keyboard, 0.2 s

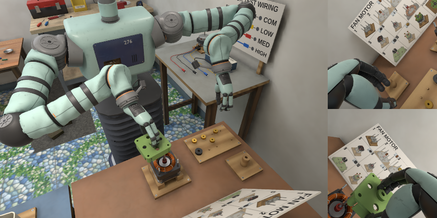R -64 454 389, 15 97 -19, 55 -24 -80, 46, tips 13 10 105, 20 68 106, 5 71 105. L 180 463 536, 0 100 0, -29 0 96, 21, tips 13 -22 105, 20 -55 105, 5 -56 106. Base. Camera 664, -3 66 75, 100 5 0

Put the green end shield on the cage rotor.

R> d23 f7 w8 e6 x15 thumb -1 0 -1 L> d1
